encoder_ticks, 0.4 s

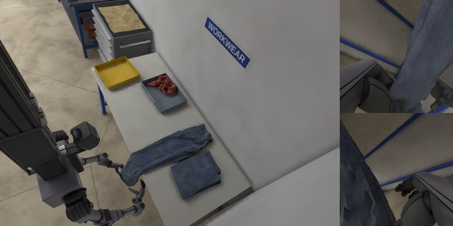R joints 9 7 53 95 -59 -35, 435 -91 556, -11 93 -35, 99 12 0, 96, tips 15 -12 123, 26 105 124, 5 106 125, -16 106 121, -40 102 103. L joints -11 -2 79 85 -44 -23, 371 33 560, 6 -94 -34, -99 -8 6, 0, tips 15 -34 125, 21 -50 125, 5 -49 126, -11 -48 122, -36 -86 110. Torso joints 344. Base. Camera 183 -548 2415, 39 43 -81, 86 -48 16
2151,2126,2653,3125,1378,1648,96,15,-12,123,26,105,124,5,106,125,-16,106,121,-40,102,103,1922,2026,2943,3010,1548,1782,0,15,-34,125,21,-50,125,5,-49,126,-11,-48,122,-36,-86,110,344,0,0,2048

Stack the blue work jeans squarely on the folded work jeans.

2146,2082,2662,3088,1405,1651,96,15,-13,123,26,106,125,5,106,125,-16,106,122,-40,102,103,1921,2026,2943,3011,1548,1781,0,20,-72,105,19,-28,114,5,-37,119,-11,-48,122,-36,-86,110,344,0,0,2048
